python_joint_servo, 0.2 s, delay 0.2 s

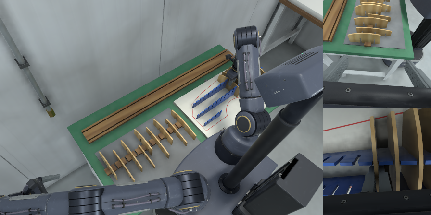R joints 18 44 -48 96 32 38 -69, 333 -538 64, 0 0 -100, -11 -99 0, 5. L joints 55 49 8 48 10 109 -142, 395 510 210, -9 -76 -64, -99 11 0, 110. Torso joints 506. Base. Camera -22 465 1191, 37 -42 -83, -69 -72 5
right.servo_j([0.315, 0.768, -0.839, 1.676, 0.560, 0.664, -1.204])
right.gripper.move(0.005)
left.servo_j([0.952, 0.854, 0.137, 0.834, 0.176, 1.905, -2.480])
left.gripper.move(0.110)
torso.move(0.506)
base.move(0.000, 0.000, 0.000)

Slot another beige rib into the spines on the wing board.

right.servo_j([0.313, 0.768, -0.839, 1.679, 0.560, 0.661, -1.202])
right.gripper.move(0.016)
left.servo_j([0.952, 0.853, 0.138, 0.835, 0.176, 1.905, -2.480])
